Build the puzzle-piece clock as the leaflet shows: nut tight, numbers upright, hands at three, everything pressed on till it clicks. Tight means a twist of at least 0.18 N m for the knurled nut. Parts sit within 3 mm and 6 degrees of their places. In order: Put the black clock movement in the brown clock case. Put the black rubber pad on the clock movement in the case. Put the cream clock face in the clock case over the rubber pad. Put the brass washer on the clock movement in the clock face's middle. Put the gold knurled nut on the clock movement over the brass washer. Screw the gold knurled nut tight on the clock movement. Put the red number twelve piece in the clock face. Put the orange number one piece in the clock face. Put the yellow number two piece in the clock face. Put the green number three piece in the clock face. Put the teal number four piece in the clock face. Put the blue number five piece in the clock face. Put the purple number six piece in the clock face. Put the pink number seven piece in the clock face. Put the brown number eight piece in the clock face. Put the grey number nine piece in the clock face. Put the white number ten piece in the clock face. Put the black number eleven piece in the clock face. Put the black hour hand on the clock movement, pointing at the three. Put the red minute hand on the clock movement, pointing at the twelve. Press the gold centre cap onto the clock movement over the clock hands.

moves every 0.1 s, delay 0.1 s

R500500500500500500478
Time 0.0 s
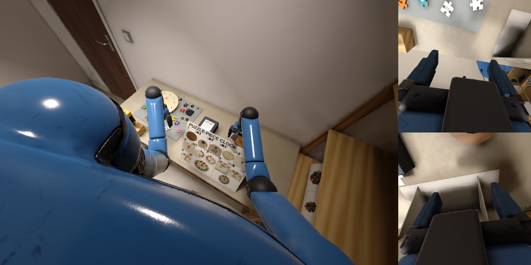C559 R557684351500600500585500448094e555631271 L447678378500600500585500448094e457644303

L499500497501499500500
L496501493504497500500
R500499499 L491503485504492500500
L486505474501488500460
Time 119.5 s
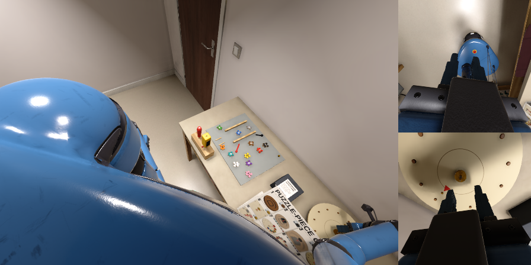C559 R677709241500600500400500506037e599637225 L424686335500600500599500515026e463650269

R493501527500466500500
R492501527500465500507
R492500527500465500500
R493499528500465500500
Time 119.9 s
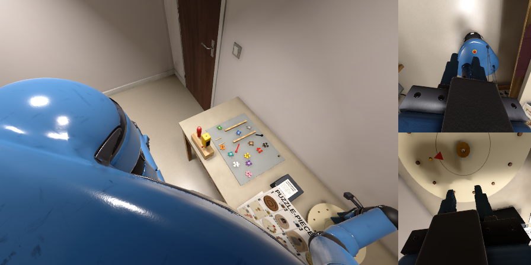C559 R673709253500600500411500454037e598637230 L424686335500600500599500515026e462650268

R493499527500466500500
R493499527500466500500
R494499527501465501500
R493499527501465501500
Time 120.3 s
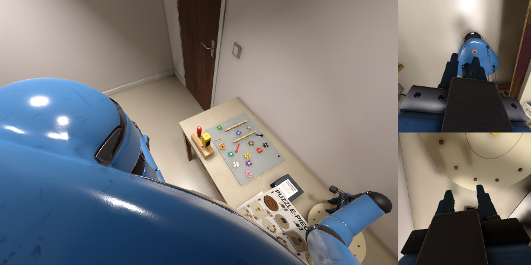C559 R670708265500600499447500415044e597636235 L424686335500600500599500515026e463650268

R490500525500465500500
R487500523500465500500
R484500521500466500500
R481500519500466500500
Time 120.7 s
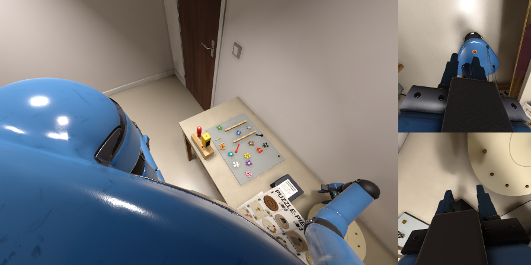C559 R666708276500600500499500400044e597635239 L424686335500600500599500515026e462650268

R479499518500465500500
R478499518501465500500
R478499517500465500500
R478499517500465500500
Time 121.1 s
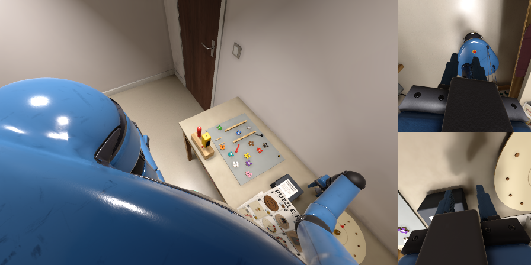C559 R657708285500600500550500414044e591638241 L424686335500600500599500515026e463650268

R479500518500466501500
R479501518500466501500
R479499518500465500500
R479499518500465500500
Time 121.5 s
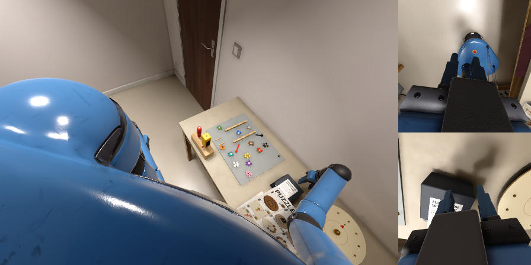C559 R647708293500600500588500452044e586639243 L424686335500600500599500515026e463650268

R480500517500467500500
R481500516500469500500
R485500512500477500500
R490500507500486501500
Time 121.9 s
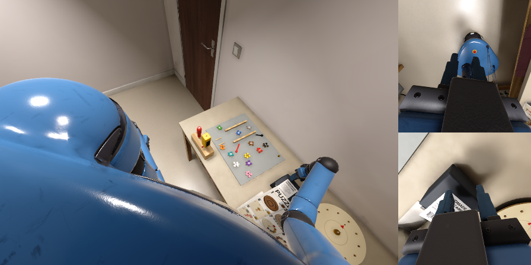C559 R638708301501600500600499501044e582640245 L424686335500600500599500515026e463650268

R496500503500493501500
hold
R500499500
hold
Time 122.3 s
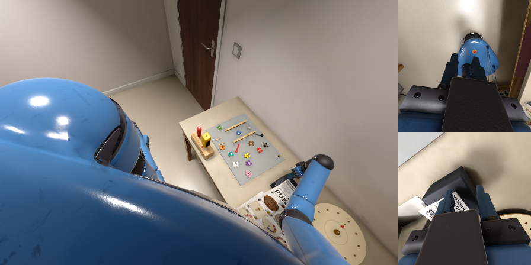C559 R636708303500600499599500515044e581640245 L424686335500600500599500515026e463650268

B500500501
B500498508
B502494522
B503490538
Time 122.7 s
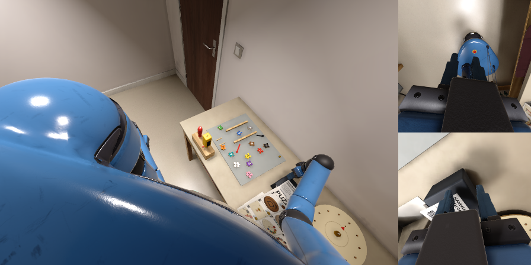C559 R636708303500600500599500515044e581640245 L424686334500600500599500515026e463650269

B504488551
R501501500 B505486560
B506484566
B506484568
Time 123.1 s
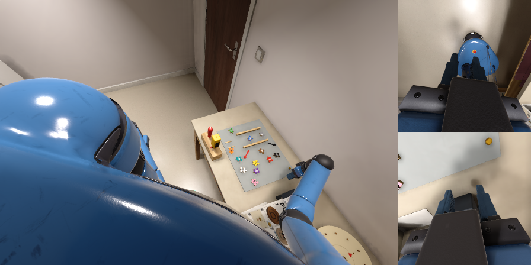C559 R636708303500600500599500515044e580640244 L424686335500600500599500515026e463650270

B505484566
B505486559
B504488550
B503491537
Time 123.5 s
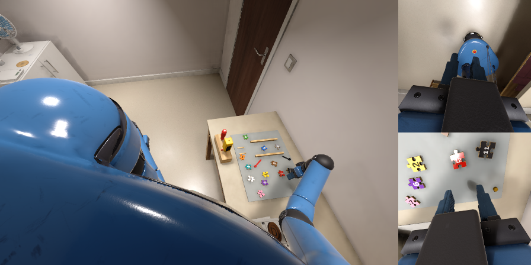C559 R636708303500600500599500515044e581640244 L424686335500600500599500515026e463650269

B501495521
hold
hold
hold
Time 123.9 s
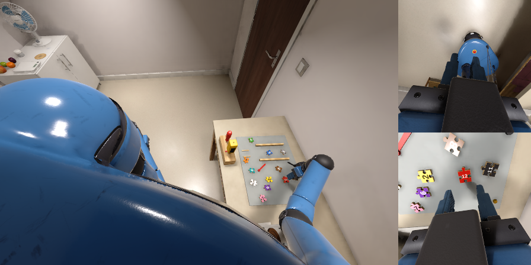C559 R636708303500600499599500515044e581640245 L424686335500600500599500515026e462650268

hold
hold
R502507500500501500500
R502514501500502500500
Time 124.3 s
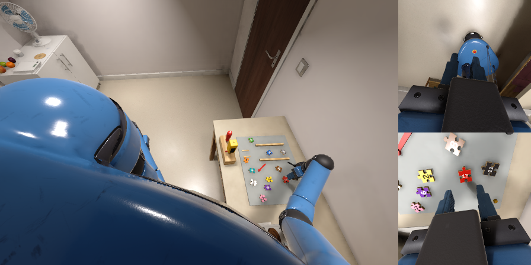C559 R636708303500600500599500515044e581640245 L424686335500600500599500515026e463650268

R502521501
R501527501
R500529500
R499528500
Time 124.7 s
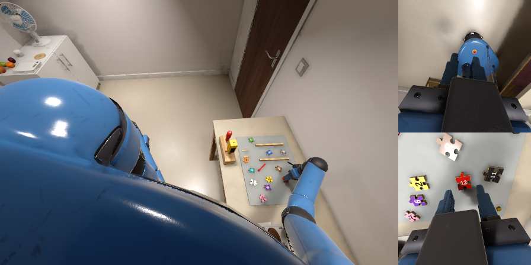C559 R637719303500600499599500513044e583639247 L424686335500600500599500515026e463650268

R499523500
R500516500
R499509500
R500503500501500500485
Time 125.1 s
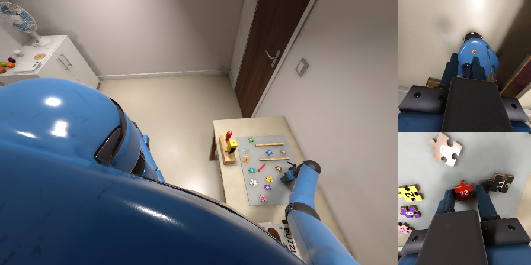C559 R636728303500600499599501513044e586636250 L424686335500600500599500515026e462650268

R500501500
hold
R500500500
hold
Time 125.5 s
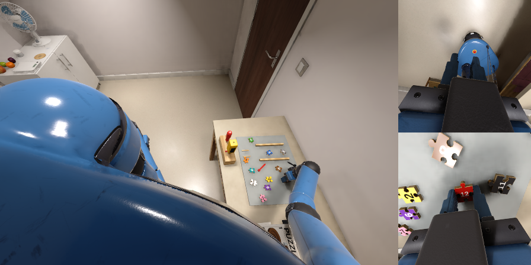C559 R636729303500600500599500513032e586636251 L424686335500600500599500515026e463650268

R500500500
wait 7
R499493501
R499485501
R500472501
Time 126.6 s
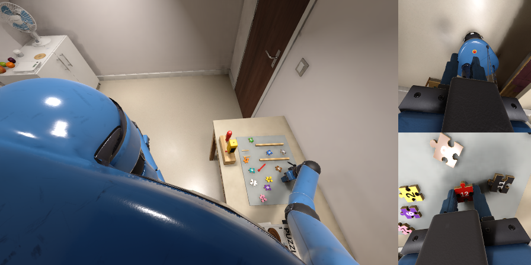C559 R636727303500600500599500513032e586637250 L424686335500600500599500515026e462650268

R501462499
R505461496500502500500
R511467491499505500500
R522479483499508500500
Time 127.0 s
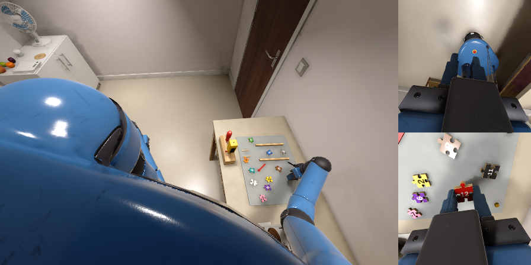C559 R638711302500600500599500511032e582640246 L424686335500600500599500515026e463650268

R532490474500511500500
R534496466500514501500
R533498460500516500500
R526498455500517500500
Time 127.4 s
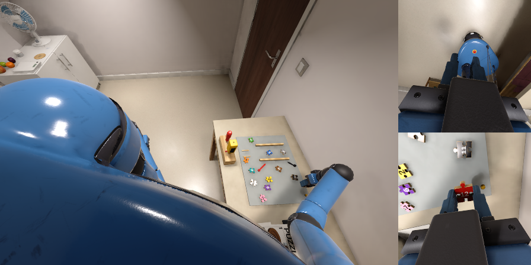C559 R651707289499600500600501492032e587639242 L424686334500600500599500515026e462650268

R518498451500517500500
R515499449499518499500
R515501449499518500500
R515501450500518500500
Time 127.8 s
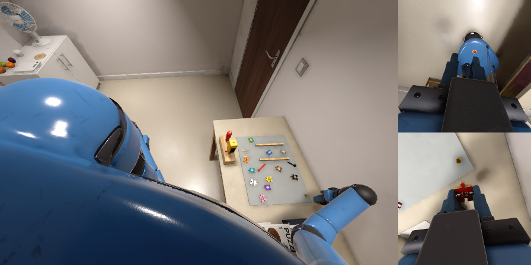C559 R659707268500600500594500466032e588641234 L424686335500600500599500515026e463650268

R516501449500518500500
R517501449499518500500
R517499448499518500500
R515499448499518500500
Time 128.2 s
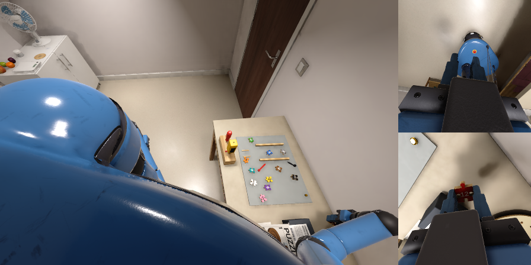C559 R667707245499600500581501441032e589642226 L424686335500600500599500515026e462650268

R512499448499517500500
R510499448500517499500
R508500448500518499500
R506501448499518500500
